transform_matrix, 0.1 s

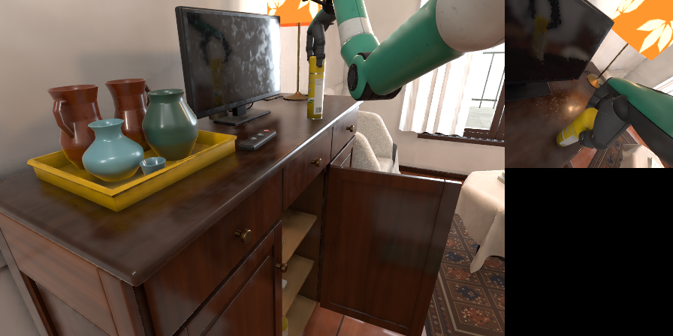R 541 -625 1251, 0 0 -100, 59 -81 0, 48, tips 22 22 153, 29 91 154, 5 91 154. Camera 179 407 1312, 49 -78 -39, -86 -51 -4
matrix: 0.806 0.592 0.000 0.541 0.592 -0.806 -0.004 -0.625 -0.002 0.003 -1.000 1.251; gripper: 0.048; thumb: 0.022 0.022 0.153; index: 0.029 0.091 0.154; middle: 0.005 0.091 0.154

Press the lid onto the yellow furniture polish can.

matrix: 0.806 0.592 -0.001 0.541 0.592 -0.806 -0.003 -0.625 -0.003 0.001 -1.000 1.249; gripper: 0.049; thumb: 0.022 0.021 0.153; index: 0.030 0.092 0.154; middle: 0.005 0.092 0.154
